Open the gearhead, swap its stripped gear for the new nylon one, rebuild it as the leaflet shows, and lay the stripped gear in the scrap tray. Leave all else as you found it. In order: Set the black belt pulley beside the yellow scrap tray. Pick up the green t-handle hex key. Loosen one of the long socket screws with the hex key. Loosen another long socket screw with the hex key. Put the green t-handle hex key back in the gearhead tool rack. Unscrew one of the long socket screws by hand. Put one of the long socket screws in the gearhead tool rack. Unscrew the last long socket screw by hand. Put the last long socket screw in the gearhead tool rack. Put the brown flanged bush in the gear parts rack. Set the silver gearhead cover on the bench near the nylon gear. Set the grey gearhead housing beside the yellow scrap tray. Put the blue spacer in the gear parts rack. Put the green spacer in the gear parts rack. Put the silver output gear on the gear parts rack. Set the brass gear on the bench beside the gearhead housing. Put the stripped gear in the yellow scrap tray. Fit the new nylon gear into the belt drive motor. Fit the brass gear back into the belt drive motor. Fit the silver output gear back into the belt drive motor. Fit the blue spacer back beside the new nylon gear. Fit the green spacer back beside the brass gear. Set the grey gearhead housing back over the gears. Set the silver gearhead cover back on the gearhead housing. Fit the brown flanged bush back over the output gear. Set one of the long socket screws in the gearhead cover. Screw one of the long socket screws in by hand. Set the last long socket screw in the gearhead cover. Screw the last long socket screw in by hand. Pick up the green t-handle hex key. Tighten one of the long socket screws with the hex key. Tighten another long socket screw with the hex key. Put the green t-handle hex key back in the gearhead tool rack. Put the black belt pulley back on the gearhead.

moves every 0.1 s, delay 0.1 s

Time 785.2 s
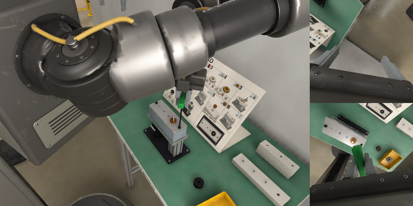C543 R523617370500600500596500471017e567523338 L458579481500600500417500556110e399505466

R500500501500505500500
R500500501500505500500
R500500500500501500500
hold
hold
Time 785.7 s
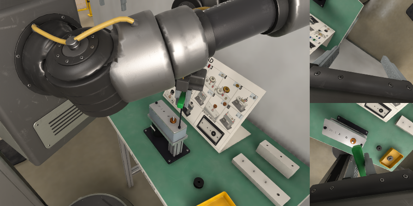C543 R523617370500600500595500468017e567523338 L458579481500600500417500556110e399505466

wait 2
R500498500500499500500
R500496500500497500500
R500494500
R499491500
R499485500
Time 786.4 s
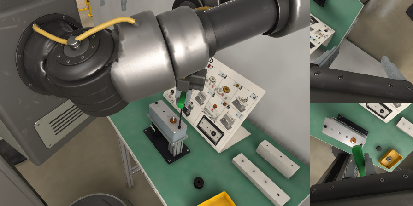C543 R523616370500600500596500471017e567523337 L458579481500600500417500556110e399505466

R499479500
R497479502
R495481507
R490487515
R485495522500501500500
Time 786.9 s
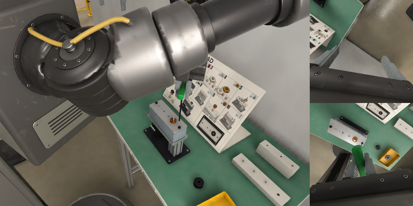C543 R522608371500600500596500471017e566516336 L458579481500600500417500556110e399505466

R479499529e485494535
R476500533e481495539
R476499535e480495538
R478499535500501501500e480497536
R479500535
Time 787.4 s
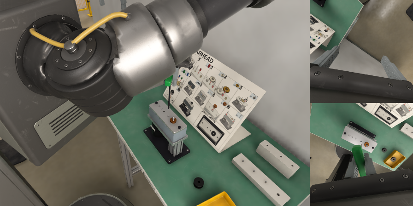C543 R512606386501600500595499470017e558513353 L458579481500600500417500556110e399505466

R480502533
R482504528
R487505520
R492510511
R496514504
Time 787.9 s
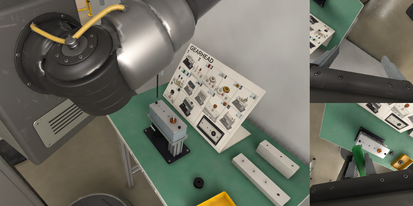C543 R503608401500600499595500469017e549514368 L458579481500600500417500556110e399505466

R500513500
R501509499
R500505500
R499504500
R499504500
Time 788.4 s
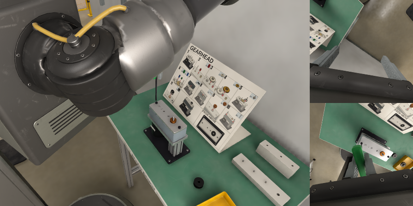C543 R503613402499600500595500469017e549519370 L458579481500600500417500556110e399505466

R500504500
hold
hold
hold
hold
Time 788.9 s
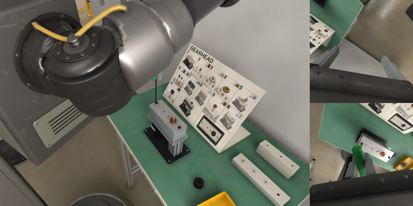C543 R503615402500600500595500469017e549520371 L458579481500600500417500556110e399505466

R500500500
hold
R501501499
hold
hold
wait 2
